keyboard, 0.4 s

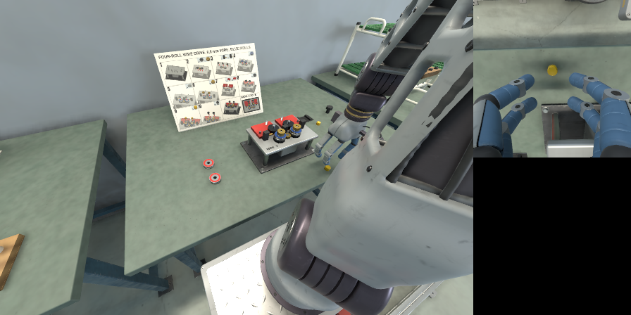R 313 383 359, 0 100 0, -91 0 -41, 46, tips 18 -31 147, 18 31 147, -18 30 146, -18 -30 147. Base. Head -24 48. Camera 443, 0 74 67, 100 0 0

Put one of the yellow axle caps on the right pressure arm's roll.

> a1 f4 x10 thumb 0 5 -1 index 0 -5 -1 middle 0 -4 0 ring 0 4 0
